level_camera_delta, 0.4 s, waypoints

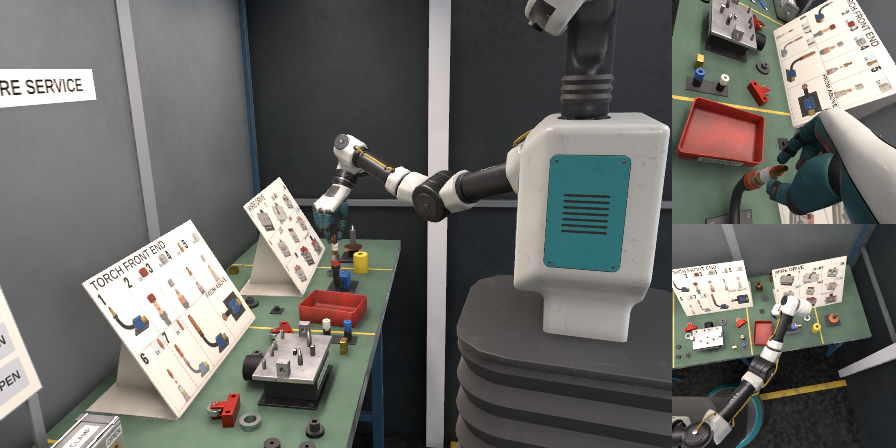R -21 418 1358, 0 100 0, -69 0 -72, 9, tips 15 29 125, 15 64 125, 6 43 74, -10 40 66, -21 39 60. Base. Camera 600, -1 27 96, 100 4 0

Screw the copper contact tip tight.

R501499499500488500499t500500500i500500500m500500499r500500500l500500500 B500500500
